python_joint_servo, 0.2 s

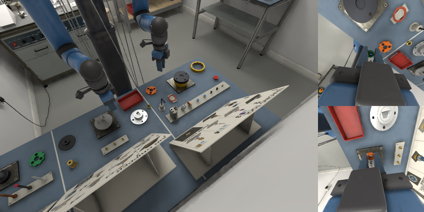R joints -8 -9 118 0 -109 -82, 372 -174 117, 0 0 -100, 100 0 0, 21. L joints -14 -18 129 0 -111 44, 304 158 131, -1 0 -100, 50 -87 -1, 21. Torso joints 820. Base. Camera 843 -187 680, -50 28 -82, 56 83 -5
right.servo_j([-0.145, -0.151, 2.060, 0.001, -1.905, -1.423])
right.gripper.move(0.021)
left.servo_j([-0.249, -0.319, 2.247, -0.001, -1.933, 0.768])
left.gripper.move(0.021)
torso.move(0.820)
base.move(0.000, 0.000, 0.000)

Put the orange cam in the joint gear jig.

right.servo_j([-0.151, -0.150, 2.061, -0.002, -1.906, -1.418])
right.gripper.move(0.000)
left.servo_j([-0.241, -0.322, 2.248, 0.001, -1.931, 0.761])
left.gripper.move(0.000)
base.move(0.005, -0.030, 0.000)
